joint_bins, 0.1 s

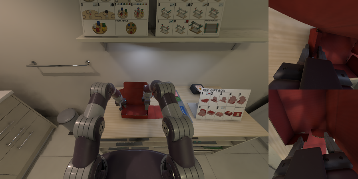R joints -9 49 14 75 -1 41 -81, 544 -116 89, 2 -1 -100, 100 1 2, 70. L joints -6 51 12 84 22 24 -13, 554 102 59, 17 -17 -97, -1 -99 17, 29. Torso joints 700. Base. Camera 26 0 800, 72 0 -69, -1 -100 0

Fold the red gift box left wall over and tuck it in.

128 129 128 128 128 127 127 190 124 129 127 131 107 121 149 75 128 128 128 128
